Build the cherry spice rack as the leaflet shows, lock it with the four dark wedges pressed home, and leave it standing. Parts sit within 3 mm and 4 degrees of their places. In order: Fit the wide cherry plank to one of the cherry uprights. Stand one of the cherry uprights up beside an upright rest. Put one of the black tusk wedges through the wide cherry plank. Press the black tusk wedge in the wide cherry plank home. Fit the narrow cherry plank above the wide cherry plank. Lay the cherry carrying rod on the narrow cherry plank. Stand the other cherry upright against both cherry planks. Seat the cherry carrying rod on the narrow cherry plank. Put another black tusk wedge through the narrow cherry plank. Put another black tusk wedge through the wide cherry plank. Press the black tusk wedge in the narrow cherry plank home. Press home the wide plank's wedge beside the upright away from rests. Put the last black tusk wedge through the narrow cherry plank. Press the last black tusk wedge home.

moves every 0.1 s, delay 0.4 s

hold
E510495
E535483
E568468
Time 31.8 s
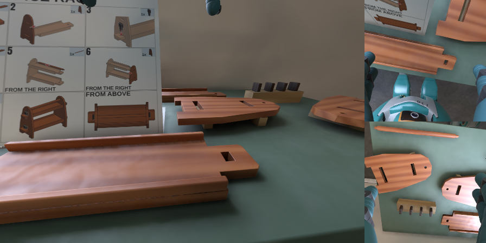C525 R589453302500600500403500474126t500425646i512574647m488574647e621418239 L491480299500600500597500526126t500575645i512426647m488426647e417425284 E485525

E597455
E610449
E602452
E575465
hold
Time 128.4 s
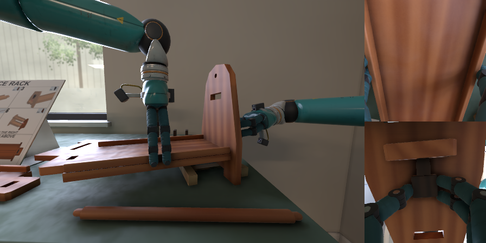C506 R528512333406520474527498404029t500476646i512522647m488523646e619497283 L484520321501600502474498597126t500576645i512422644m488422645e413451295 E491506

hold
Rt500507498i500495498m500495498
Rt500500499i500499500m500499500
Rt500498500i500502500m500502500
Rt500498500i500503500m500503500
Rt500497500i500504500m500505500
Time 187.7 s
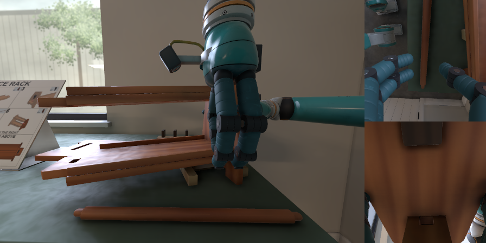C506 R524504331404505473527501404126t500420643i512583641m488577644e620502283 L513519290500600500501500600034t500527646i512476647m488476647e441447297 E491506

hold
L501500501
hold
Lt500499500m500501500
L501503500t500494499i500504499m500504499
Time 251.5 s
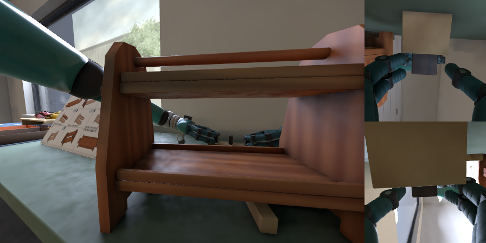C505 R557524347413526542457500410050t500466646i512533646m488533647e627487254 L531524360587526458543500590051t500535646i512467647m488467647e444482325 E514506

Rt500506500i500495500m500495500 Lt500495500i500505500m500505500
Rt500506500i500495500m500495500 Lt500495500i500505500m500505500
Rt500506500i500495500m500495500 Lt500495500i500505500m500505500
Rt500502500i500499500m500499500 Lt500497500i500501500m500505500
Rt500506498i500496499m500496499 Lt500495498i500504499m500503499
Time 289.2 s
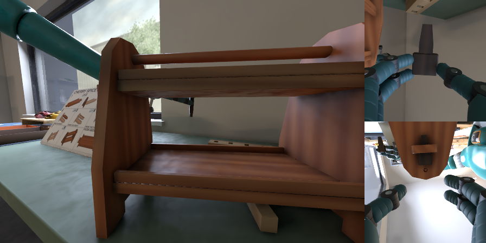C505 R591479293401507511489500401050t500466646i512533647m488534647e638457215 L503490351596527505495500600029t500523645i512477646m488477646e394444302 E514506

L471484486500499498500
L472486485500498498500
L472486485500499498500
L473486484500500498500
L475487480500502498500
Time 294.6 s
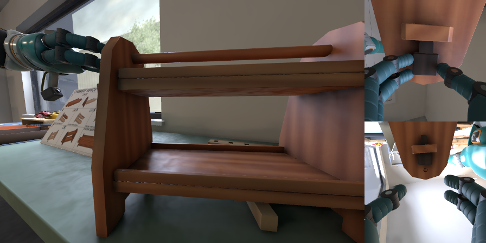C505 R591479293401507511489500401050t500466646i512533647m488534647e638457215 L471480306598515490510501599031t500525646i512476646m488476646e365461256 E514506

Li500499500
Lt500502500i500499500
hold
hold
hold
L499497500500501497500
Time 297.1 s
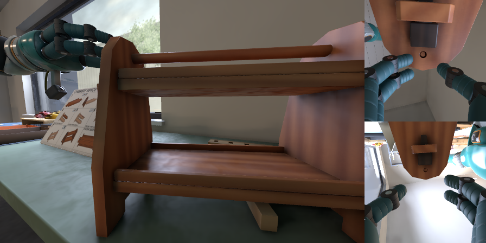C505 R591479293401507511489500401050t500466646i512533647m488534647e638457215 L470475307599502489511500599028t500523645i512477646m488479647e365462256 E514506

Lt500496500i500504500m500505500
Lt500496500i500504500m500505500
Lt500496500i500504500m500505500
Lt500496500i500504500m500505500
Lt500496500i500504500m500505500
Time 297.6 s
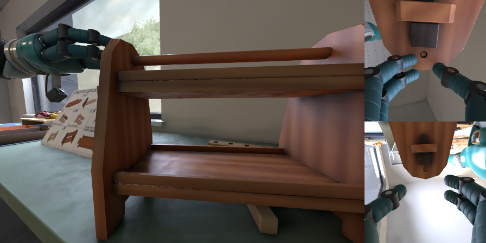C505 R591479293401507511489500401050t500466646i512533647m488534647e638457215 L471476307599501489511500599016t500517645i512483646m488486647e365462256 E514506

Lt500496500i500504500m500505500
Lt500496501i500504501m500504500
Lt500496501i500504501
L501500500t500495500i500505500
L503500500t500498499i500502499m500502499
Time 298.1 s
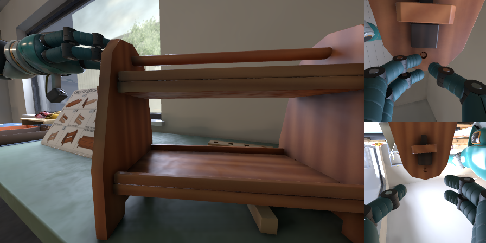C505 R591479293401507511489500401050t500466646i512533647m488534647e638457215 L471476307599501489511500599004t500511645i512488646m488493647e365462256 E514506

L504501500t500494497i500505498m500504498
L503502500t500490495i500507496m500508496
L501503500t500488494i500509496m500510496
L500504500m500509496
L500505500
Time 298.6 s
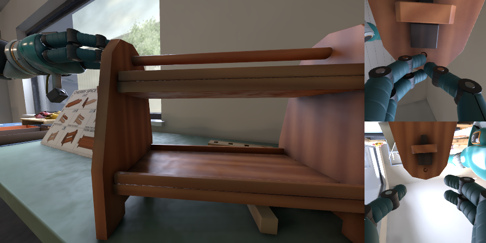C505 R591479293401507511489500401050t500466646i512533647m488534647e638457215 L471476307599501489511500599000t500506645i512494646m488496647e366462257 E514506

L501505499
L501504499
L500503500
hold
hold
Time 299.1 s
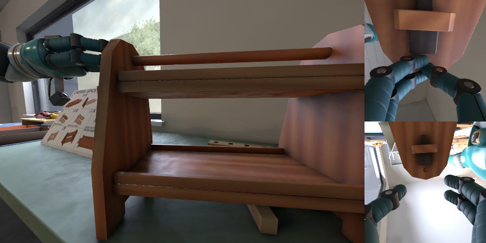C505 R591479293401507511489500401050t500466646i512533647m488534647e638457215 L472478307599501489511500599000t500503644i512497645m488498646e366462258 E514506

hold
L501502500
L501503500e501496502
L502505500
L502506501
L501507501
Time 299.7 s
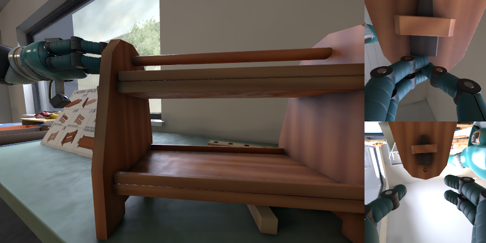C505 R591479293401507511489500401050t500466646i512533647m488534647e638457215 L472479307599501489511500599000t500503644i512497645m488498646e366462258 E514506

L500508501
L500510501
L500511501
L500512501
L500513501
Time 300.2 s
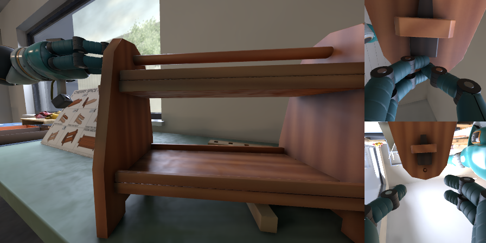C505 R591479293401507511489500401050t500466646i512533647m488534647e638457215 L473478307599500489511499599000t500503644i512497645m488498646e366460260 E514506

hold
hold
L500508501
L499504501
L499500502
L499497501
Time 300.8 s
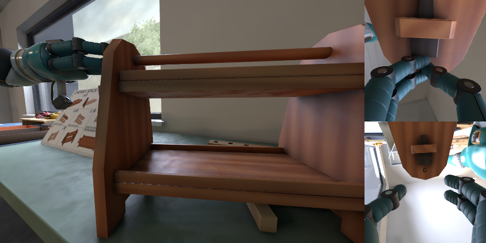C505 R591479293401507511489500401050t500466646i512533647m488534647e638457216 L472479307599499489511499599000t500504644i512498644m488498646e366460260 E514506

L496496501
L493496501
L493499501
L495502500
L497502500
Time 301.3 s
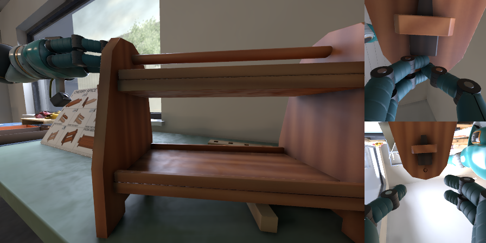C505 R591479293401507511489500401050t500466646i512533647m488534647e638457215 L472477307599501489511500599000t500503644i512497645m488498646e366460258 E514506

hold
hold
hold
L500502500t500494496i500503498m500505497
L500504500t500508500i500491501m500492500
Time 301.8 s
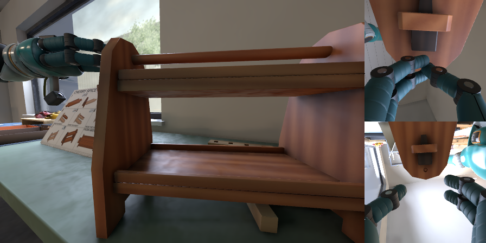C505 R591479293401507511489500401050t500466646i512533647m488534647e638457215 L469477307599501489511500599000t500503644i512497645m488498646e366460256 E514506

L500506500500500501500t500518502i500477502m500482501
L499507499500500502500t500523502i500479502m500477501
L499507499t500522501i500480501m500478501
L499507499500500502500
L499507499
L499507499500500502500
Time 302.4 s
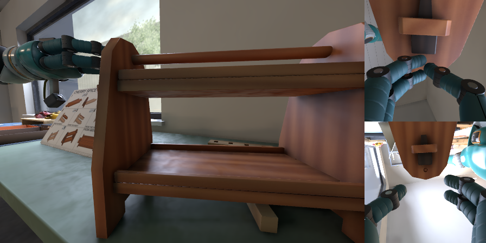C505 R591479293401507511489500401050t500466646i512533647m488534647e638457215 L469479307599502489511500599011t500514645i512484646m488487646e366460257 E514506

L499506499
L499504500
hold
L500501500
hold
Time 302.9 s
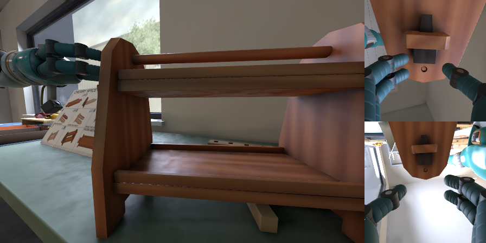C505 R591479293401507511489500401050t500466646i512533647m488534647e638457215 L468483306599505489511500599045t500532645i512470647m488470647e366460256 E514506

hold
L502500500501500501500
L504501500
L506501500
L507500500
L506500500500500501500
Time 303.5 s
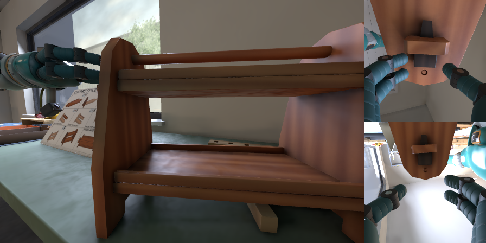C505 R591479293401507511489500401050t500466646i512533647m488534647e638457215 L468484306599505489511500599046t500532645i512469647m488469647e366459257 E514506

L505500499
hold
hold
hold
Lt500496500i500505500m500505500
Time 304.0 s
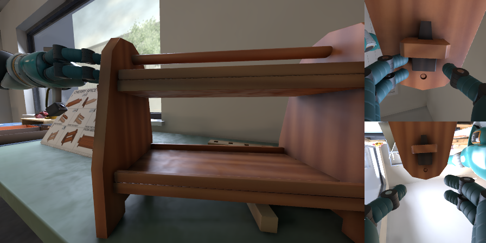C505 R591479293401507511489500401050t500466646i512533647m488534647e638457215 L471484306599507489511499599046t500532645i512469647m488469647e366459259 E514506

hold
Lt500496500i500505500m500505500
Lt500496500i500505500m500505500
Lt500496500i500505500m500505500
Lt500496500i500502500m500505500
Lt500496501i500500499m500502500
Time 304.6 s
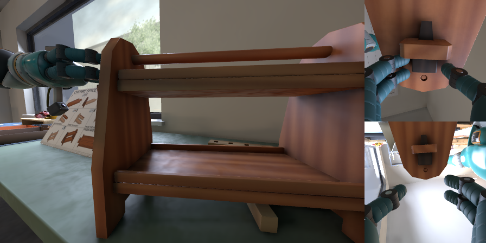C505 R591479293401507511489500401050t500466646i512533647m488534647e638457215 L472484306599507489511499599039t500529645i512473647m488473647e366459259 E514506

Lt500500501i500502499
Lt500496498i500506498m500505498
Lt500491496i500510498m500509497
Lt500487495i500512497m500511496
Lt500488496
Lm500510497
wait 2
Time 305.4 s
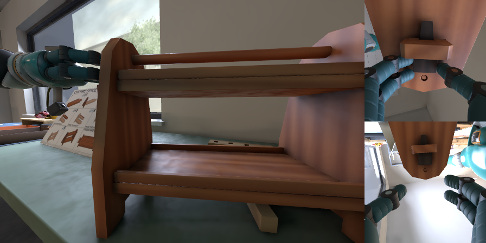C505 R591479293401507511489500401050t500466646i512533647m488534647e638457215 L472484306599507489511500599028t500523645i512477646m488479646e366459259 E514506

L500499501
L499499502
L499498502
L500497501
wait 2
Lt500488496i500512497m500505499
Li500513496m500501500
Lt500491497i500510497
L499500500t500497499i500504499
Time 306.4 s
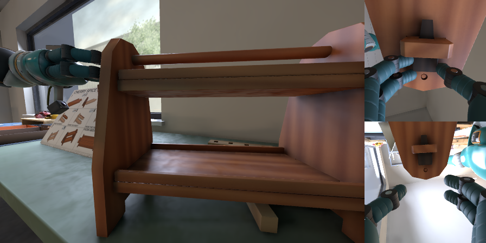C505 R591479293401507511489500401050t500466646i512533647m488534647e638457215 L472483306599507489511500599025t500523645i512477646m488484645e366459259 E514506

L499501500t500501500i500499500m500499500
L499502499t500502500i500498500m500498500
Lt500503500i500497500m500496500
Lt500504500i500496500m500495500
Lt500508500i500494500m500484501
Lt500506500m500481502
L498500500m500480502
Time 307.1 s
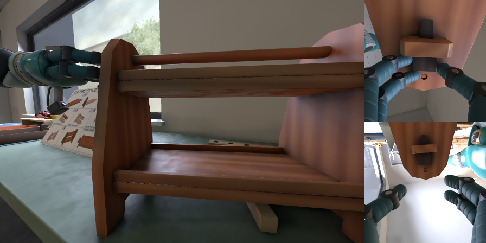C505 R591479293401507511489500401050t500466646i512533647m488534647e638457215 L472484306599507489511500599029t500525645i512474647m488484644e366459259 E514506

L494498501m500493501
L490497501m500500501
L486497501t500501500m500504500
L487498502
L493499502
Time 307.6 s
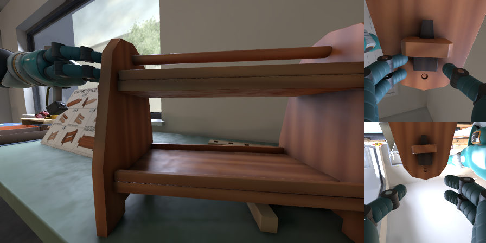C505 R591479293401507511489500401050t500466646i512533647m488534647e638457215 L470483307599507489511499599049t500532645i512469647m488464646e366459258 E514506

hold
hold
R501503500t500497500i500503500m500503500 L496500500t500504500i500496500m500497500
R501507500t500488500i500512500m500511500 L490501501t500512500i500487500m500488500
R502512499t500480500i500520500m500519500 L483503502t500520500i500480500m500480500
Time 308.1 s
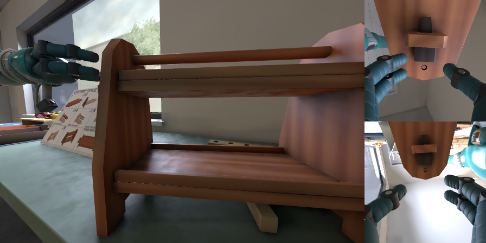C505 R591479293401507511489500401050t500466646i512533647m488534647e638457215 L466483307599507489511499599048t500533645i512468647m488468646e365459255 E514506

R502516499t500478500i500525500m500525500 L479505502t500523500i500475500m500475500
R503519500t500476500i500522500m500522500 L476508503t500524501i500475500m500478500e499504492
R504522501i500517499m500517499 L476513504t500515500i500482499m500482499
R504522500t500491499 L479519503t500510500
R504522500t500496499 L481524501t500506499e501493505
R504523499 L482526501
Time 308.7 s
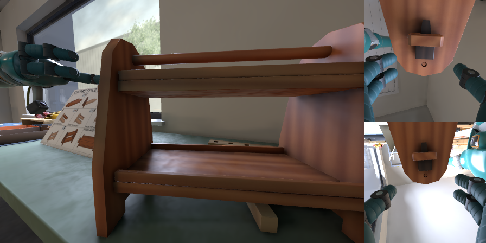C505 R592486293401507511489500401100t500441646i512559647m488559647e638459217 L456485308599507489511499599100t500559646i512441648m488442647e365460251 E514506

R505522499t500499500m500501500 L482526501t500501500e503490512
R504520500e500507507 L484523501e504489514
R503516500 L486519501
R502511500 L490514501e502495511
R502509499 L494510500
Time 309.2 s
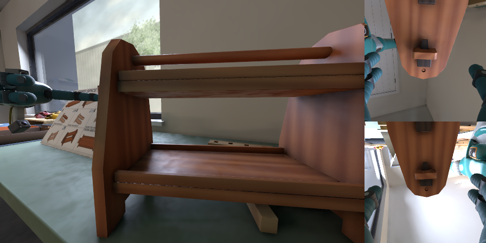C505 R594497293401507511489500401119t500431645i512568647m488568646e639464219 L447496309599507489511499599121t500570645i512432646m488432646e366457254 E514506

L497505500
hold
L500500500
hold
R500500500
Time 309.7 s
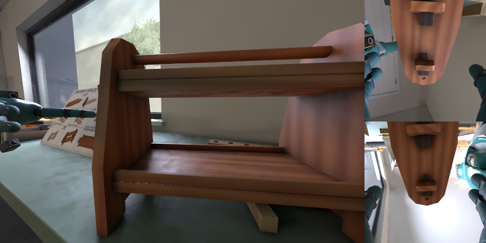C505 R595504293401507510490500401120t500431646i512568647m488568646e639466222 L441504310599507489511499599120t500570646i512432646m488432646e367455259 E514506

hold
hold
hold
hold
hold
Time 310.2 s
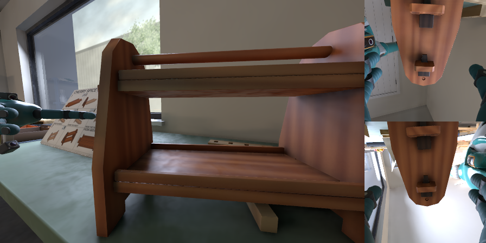C505 R595504293401507511489500401120t500431646i512568647m488568646e639466221 L441504310599507489511499599120t500570646i512432646m488432646e367455259 E514506

hold
hold
hold
hold
hold
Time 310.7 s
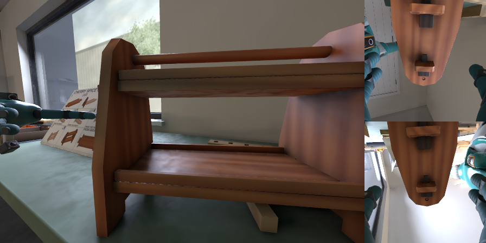C505 R595504293401507511489500401120t500431646i512568647m488568646e639466221 L441504310599507489511499599120t500570646i512432646m488432646e367455259 E514506

done
